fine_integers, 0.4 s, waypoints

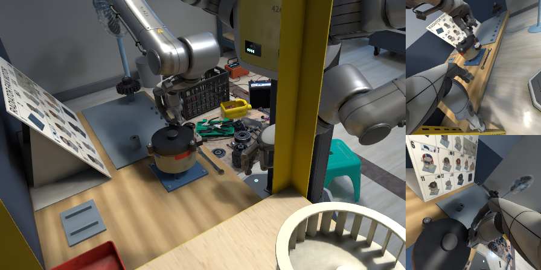R 490 -20 109, 0 0 -100, 0 -100 0, 0, tips 18 40 122, 20 61 124, 7 48 68, -11 46 61. L 429 266 67, 0 0 -100, -56 83 0, 104, tips 9 10 133, 26 -112 134, 7 -112 135, -11 -43 71. Base. Camera 901 583 553, -53 -63 -56, -72 69 -8
49003,-2017,10852,31375,-5,9,0,1795,4011,12210,1973,6132,12376,677,4805,6776,-1096,4584,6074,42859,26550,6712,9259,-29973,13,10370,876,1012,13281,2612,-11198,13450,682,-11238,13507,-1058,-4330,7122,0,0,0

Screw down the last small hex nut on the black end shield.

48998,-2014,10818,31374,3,6,707,1686,3454,12213,1869,6746,12385,677,4705,7326,-1096,4484,6574,42851,26534,6726,9259,-29974,14,10311,840,1028,13343,2609,-11215,13445,720,-11318,13545,-1056,-4330,7131,-3,3,2
